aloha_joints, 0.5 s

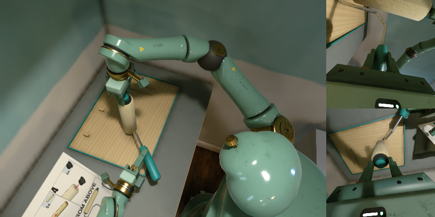R joints 132 16 -100 65 -109 125 172, 586 -107 287, 0 -1 -100, -22 98 -1, 42. L joints 100 46 -114 119 -124 -27 -60, 443 -11 150, 7 -100 0, 0 0 100, 31. Torso joints 215. Base. Camera 271 217 911, 24 -48 -84, -86 -51 5
[1.746, 0.802, -1.986, 2.077, -2.161, -0.474, -1.052, 0.28, 2.303, 0.276, -1.739, 1.127, -1.903, 2.186, 3.004, 0.38, 0.215, 0.000, 0.000, 0.000]

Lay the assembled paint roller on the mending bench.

[1.750, 0.802, -1.988, 2.078, -2.161, -0.471, -1.047, 0.19, 2.321, 0.272, -1.771, 1.127, -1.864, 2.160, 2.555, 0.38, 0.215, 0.000, 0.000, 0.000]
